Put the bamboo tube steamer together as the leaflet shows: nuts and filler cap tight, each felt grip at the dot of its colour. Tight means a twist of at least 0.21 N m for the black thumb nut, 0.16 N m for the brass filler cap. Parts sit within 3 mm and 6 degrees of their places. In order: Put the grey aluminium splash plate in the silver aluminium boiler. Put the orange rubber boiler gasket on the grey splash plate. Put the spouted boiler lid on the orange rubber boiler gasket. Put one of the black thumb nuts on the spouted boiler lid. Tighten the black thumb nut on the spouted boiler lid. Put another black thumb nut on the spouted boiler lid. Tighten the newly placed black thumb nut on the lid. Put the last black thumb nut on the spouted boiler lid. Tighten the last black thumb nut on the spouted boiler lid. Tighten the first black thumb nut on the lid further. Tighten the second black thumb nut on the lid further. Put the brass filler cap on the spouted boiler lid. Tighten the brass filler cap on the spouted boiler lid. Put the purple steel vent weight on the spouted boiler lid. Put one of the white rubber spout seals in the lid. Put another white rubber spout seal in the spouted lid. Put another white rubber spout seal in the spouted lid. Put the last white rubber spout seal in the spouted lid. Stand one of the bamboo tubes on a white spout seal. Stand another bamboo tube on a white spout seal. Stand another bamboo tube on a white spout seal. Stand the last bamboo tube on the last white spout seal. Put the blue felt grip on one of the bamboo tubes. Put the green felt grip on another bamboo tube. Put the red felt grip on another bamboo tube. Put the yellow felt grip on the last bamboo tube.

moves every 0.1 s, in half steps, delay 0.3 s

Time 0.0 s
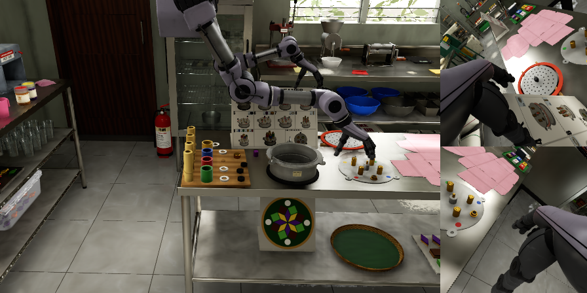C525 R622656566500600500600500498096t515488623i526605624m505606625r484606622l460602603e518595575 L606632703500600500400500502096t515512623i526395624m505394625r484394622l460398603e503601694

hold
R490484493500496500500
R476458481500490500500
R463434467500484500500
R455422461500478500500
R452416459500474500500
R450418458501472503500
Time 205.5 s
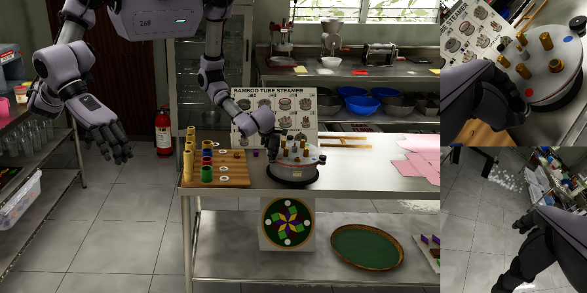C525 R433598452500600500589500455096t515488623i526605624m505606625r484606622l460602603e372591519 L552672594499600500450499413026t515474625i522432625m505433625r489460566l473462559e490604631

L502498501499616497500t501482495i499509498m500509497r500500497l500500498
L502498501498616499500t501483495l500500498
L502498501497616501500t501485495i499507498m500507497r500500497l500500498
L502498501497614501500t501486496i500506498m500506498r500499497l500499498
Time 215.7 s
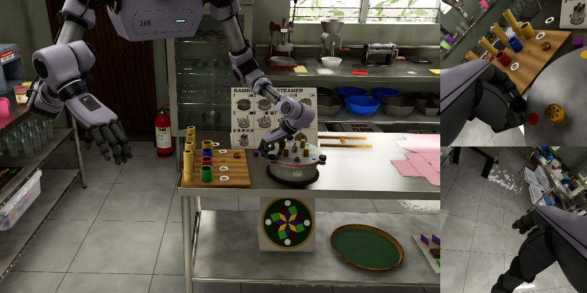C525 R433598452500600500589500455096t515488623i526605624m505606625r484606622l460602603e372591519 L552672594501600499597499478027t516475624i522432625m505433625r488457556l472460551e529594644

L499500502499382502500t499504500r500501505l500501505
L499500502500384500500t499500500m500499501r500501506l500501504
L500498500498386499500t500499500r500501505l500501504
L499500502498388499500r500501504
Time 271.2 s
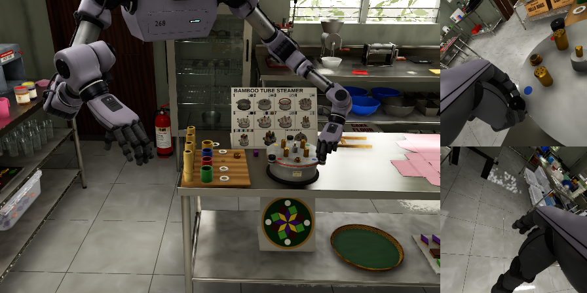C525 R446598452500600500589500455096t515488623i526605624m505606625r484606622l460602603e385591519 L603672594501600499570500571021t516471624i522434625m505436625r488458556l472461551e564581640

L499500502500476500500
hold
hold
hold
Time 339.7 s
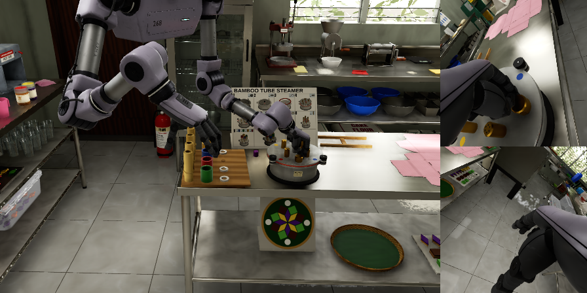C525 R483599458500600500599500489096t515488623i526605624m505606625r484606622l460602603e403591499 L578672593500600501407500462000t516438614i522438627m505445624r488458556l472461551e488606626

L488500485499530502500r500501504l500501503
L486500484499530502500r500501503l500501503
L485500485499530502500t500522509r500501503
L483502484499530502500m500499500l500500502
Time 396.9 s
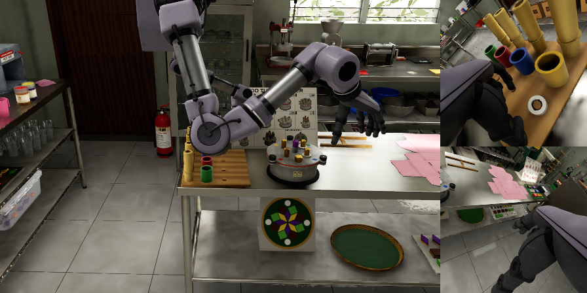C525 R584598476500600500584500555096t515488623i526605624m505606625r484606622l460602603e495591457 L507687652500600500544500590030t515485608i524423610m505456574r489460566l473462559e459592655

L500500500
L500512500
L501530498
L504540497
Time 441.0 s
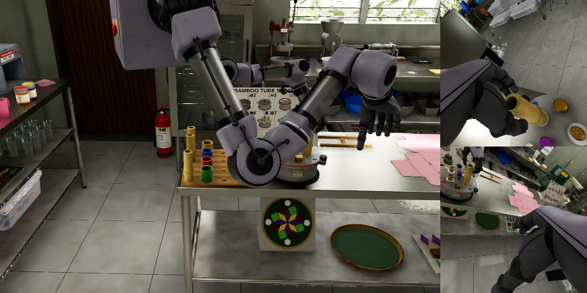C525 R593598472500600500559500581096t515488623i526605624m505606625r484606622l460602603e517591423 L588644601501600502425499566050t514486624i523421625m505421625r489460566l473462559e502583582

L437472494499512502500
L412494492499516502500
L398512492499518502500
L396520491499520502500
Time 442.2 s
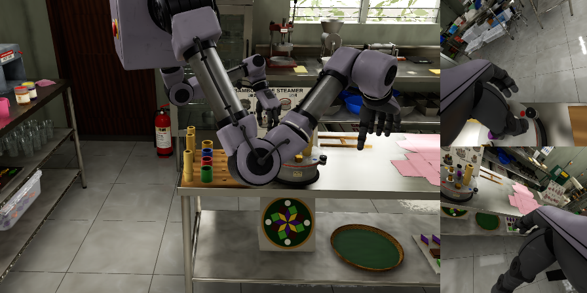C525 R593598472500600500559500581096t515488623i526605624m505606625r484606622l460602603e517591423 L538642597502600502453499588050t515486624i523421625m505421625r489460566l473462559e457602585

L390526494499526502500
L391524492497526501500
L394524491497524501500
L393524493499524502500
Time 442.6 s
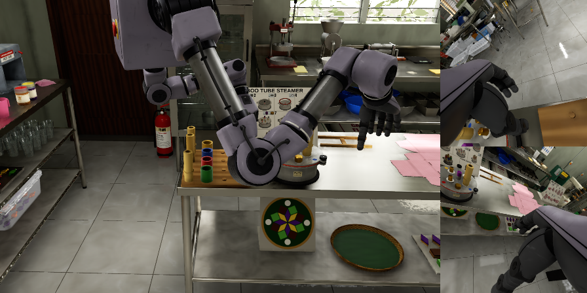C525 R593598472500600500559500581096t515488623i526605624m505606625r484606622l460602603e517591423 L515647595501600502470499595050t515486624i523421625m505421625r489460566l473462559e437601589

L395526492499522502500
L395526492499520502500
L395526492499520502500
L403522492500518500500
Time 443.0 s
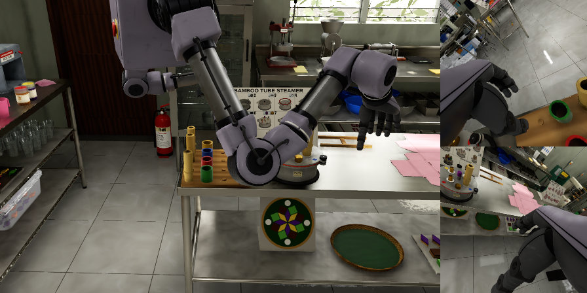C525 R593598472500600500559500581096t515488623i526605624m505606625r484606622l460602603e517591423 L496651594501600501485499599050t515486624i523421625m505421625r489460566l473462559e422597593

L416518492500514500500
L429514492499510502500
L460508495
L486502497500502500500
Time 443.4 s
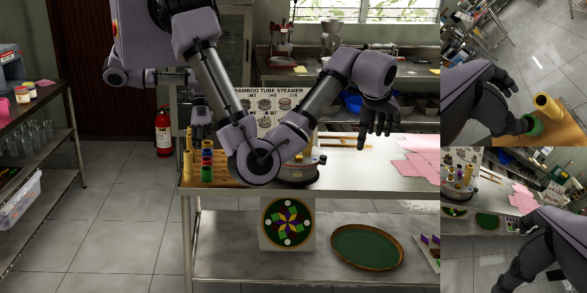C525 R593598472500600500559500581096t515488623i526605624m505606625r484606622l460602603e517591423 L473657592501600501500499600050t515486624i523421625m505421625r489460566l473462559e402585597

hold
hold
L501520503
L503538504
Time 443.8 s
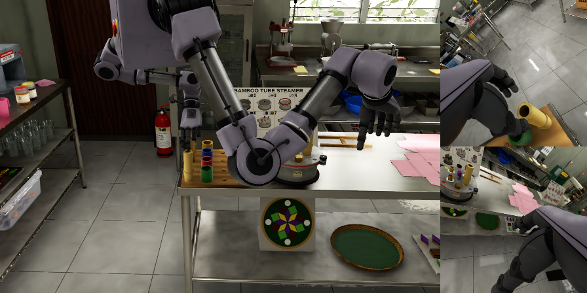C525 R593598472500600500559500581096t515488623i526605624m505606625r484606622l460602603e517591423 L468658591500600501502499600050t515486624i523421625m505421625r489460566l473462559e398582598

L502544501497500501500
L502538501
L501532503
L500528500
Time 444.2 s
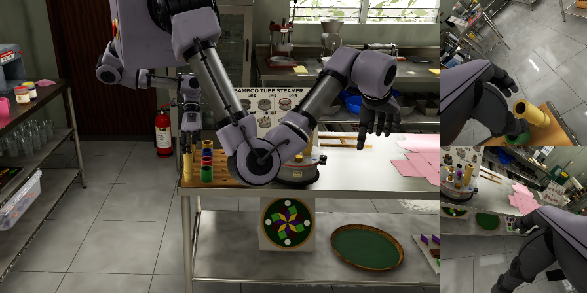C525 R593598472500600500559500581096t515488623i526605624m505606625r484606622l460602603e517591423 L468663591500600500502500600050t515486624i523421625m505421625r489460566l473462559e400585595

L500516500
hold
hold
hold
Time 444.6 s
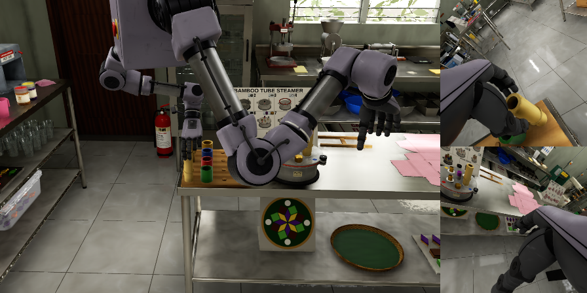C525 R593598472500600500559500581096t515488623i526605624m505606625r484606622l460602603e517591423 L468670591500600499502501600050t515486624i523421625m505421625r489460566l473462559e404590590

Lt500498500i500502500m500502500
Lt500495500i500505500m500506500
Lt500491500i499508500m500509500
Lt500490500m500505500
Lt500496500i500505500m500505500
Lt500497500i500504500m500504500
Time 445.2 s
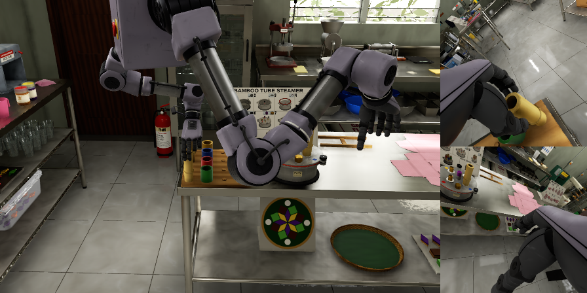C525 R593598472500600500559500581096t515488623i526605624m505606625r484606622l460602603e517591423 L468670591500600500502500600046t515484624i523423625m505423625r489460566l473462559e404590590

Lt500497499i500502499m500503499
Lt501486497i500506499m500506498r500500497l500500498
Lt502477493i499510497m500509496
Lt502479494r500500497l500500497
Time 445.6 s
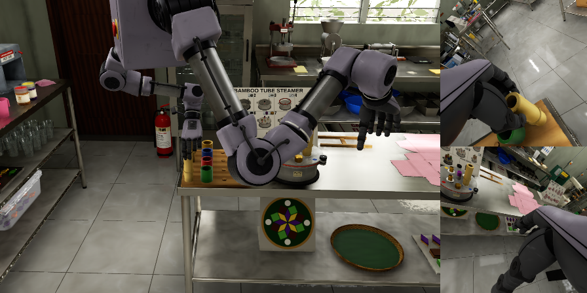C525 R593598472500600500559500581096t515488623i526605624m505606625r484606622l460602603e517591423 L468670591500600500502500600032t515477625i523430625m505431626r489460566l473462559e404590590

Li499511498m500510497r500500497
Lt501483495m500509497r500500497l500500498
Lt501484496i499510498r500500497l500500498
Lt501485497i499509498m500508498r500500497l500500498
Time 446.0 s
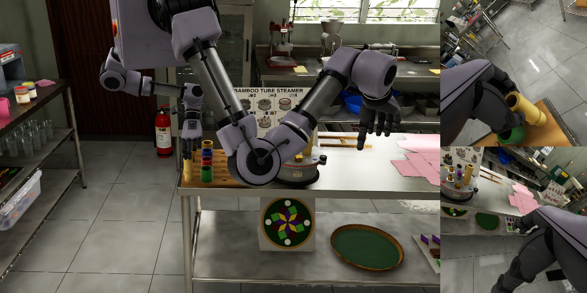C525 R593598472500600500559500581096t515488623i526605624m505606625r484606622l460602603e517591423 L468670591500600500502500600028t515474624i523430625m505431625r489460563l473462557e404590590

L500498500t501487497i499508498m500507498l500499498
L500484500t501488497i499507498m500506498r500499497l500499498
L502466501t501489497i500506498m500505498l500499498
L504450505500496500500t501490498i500505499m500504499l500499498
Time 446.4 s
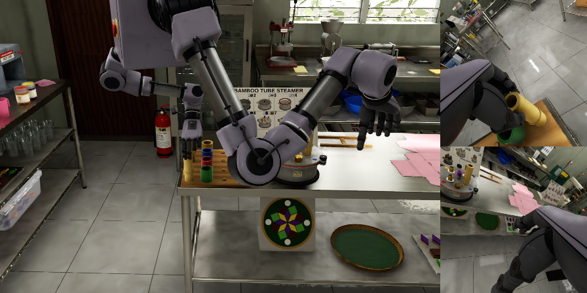C525 R593598472500600500559500581096t515488623i526605624m505606625r484606622l460602603e517591423 L468670591500600500502500600029t515475624i522431625m505432625r489460559l473462554e404590590

L515444506500492500500t501490498r500499499
L542442511500486500500t501489497m500505498l500499499
L570448517500478500500i500506499r500498499
L595456525500472500500t501489498m500505498
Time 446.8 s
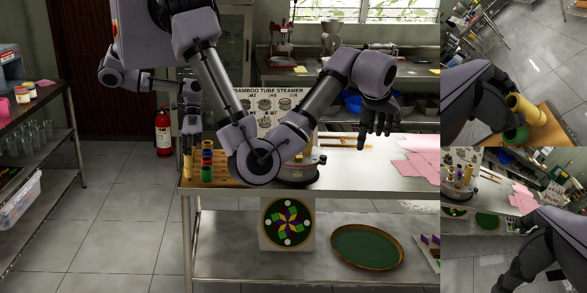C525 R593598472500600500559500581096t515488623i526605624m505606625r484606622l460602603e517591423 L468663592500600500501500600029t515475624i522431625m505432625r488459557l472461552e401586594

L607462529500468500500
L608466527498466499500t501487497i499507498m500506498
L606468526498466499500
L605468528500464500500t501488497
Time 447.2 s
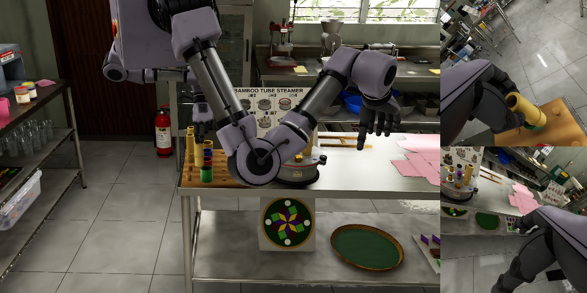C525 R593598472500600500559500580096t515488623i526605624m505606625r484606622l460602603e517591423 L484652596499600500484500599029t515475624i523430625m505432625r488457556l472460551e410587603

L608468527501462498500m500505499
L609466526501462498500
L610466526501460498500
L612468527503460499500
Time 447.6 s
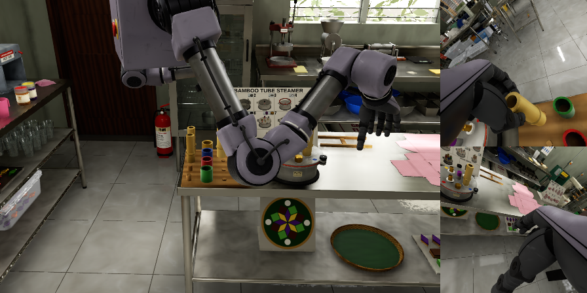C525 R593598472500600500559500580096t515488623i526605624m505606625r484606622l460602603e517591423 L507645602499600499459500591029t515475624i522431625m505432625r488457556l472460551e425593603

L609470526503462499500t501489498i500506499m500505498
L609470526500460500500
L607468525501460498500
L609468526503462499500
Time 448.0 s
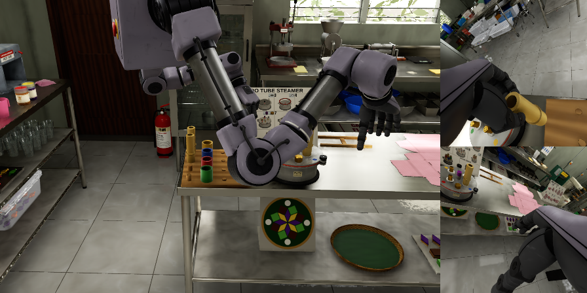C525 R593598472500600500559500580096t515488623i526605624m505606625r484606622l460602603e517591423 L527639607500600499438500578029t515475624i522431625m505432625r488457556l472460551e439597600

L610470526503462499500
L612472527503464499500t502490498i500505499m500504499
L612474527503464499500
L610480526503466499500t501491498
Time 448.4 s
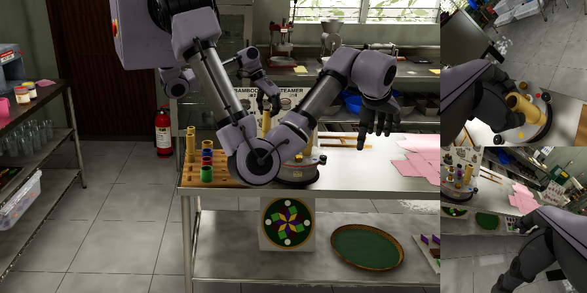C525 R593598472500600500559500580096t515488623i526605624m505606625r484606622l460602603e517591423 L549632612500600499419500558029t515475624i522430625m505432625r488457556l472460551e460599595

L604492525503470499500
L588514522503474499500
L564536516503480499500
L534552509503486499500
